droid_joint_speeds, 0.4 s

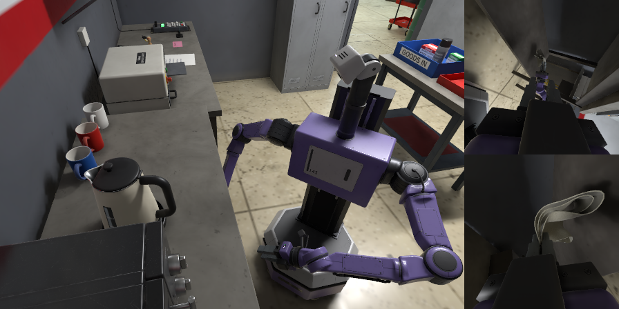R joints 142 126 -9 90 105 -45 -108, 400 -539 457, 92 -32 -23, -22 7 -97, 8. L joints 75 35 85 103 100 29 -135, 468 -93 673, 7 -86 -50, 4 -50 86, 24. Torso joints 493. Camera 977 100 1613, -63 -41 -66, -55 84 0

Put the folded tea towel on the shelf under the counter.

[0.66, 0.20, -0.39, -0.67, -0.29, 0.32, 0.13, 1.00, 0.00, 0.00, 0.00, 0.00, 0.00, 0.00, 0.00, 0.74, 0.000]
